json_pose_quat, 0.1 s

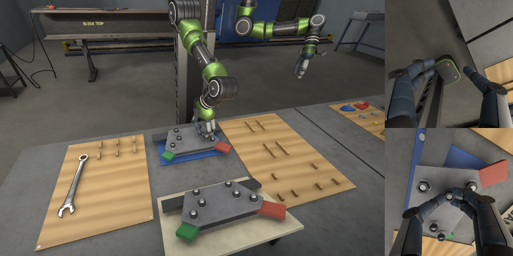R 569 -170 54, 3 1 -100, 88 47 3, 8, tips 0 -14 144, 12 14 145, -12 9 145. L 349 452 164, -1 0 -100, 83 -56 0, 55, tips 0 37 146, 12 -35 146, -12 -36 146. Base. Camera 1085 -386 537, -73 24 -63, 29 96 4
{"right": {"position": [0.569, -0.170, 0.054], "rotation": [0.012, 0.516, 0.857, 0.012], "gripper": 0.008, "thumb": [0.000, -0.014, 0.144], "index": [0.012, 0.014, 0.145], "middle": [-0.012, 0.009, 0.145]}, "left": {"position": [0.349, 0.452, 0.164], "rotation": [0.001, -0.885, -0.466, 0.003], "gripper": 0.055, "thumb": [0.000, 0.037, 0.146], "index": [0.012, -0.035, 0.146], "middle": [-0.012, -0.036, 0.146]}, "base": [0.000, 0.000, 0.000]}

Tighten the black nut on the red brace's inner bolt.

{"right": {"position": [0.571, -0.169, 0.055], "rotation": [0.012, 0.758, 0.652, 0.010], "gripper": 0.000, "thumb": [0.000, 0.009, 0.132], "index": [0.012, -0.004, 0.137], "middle": [-0.012, -0.004, 0.139]}}
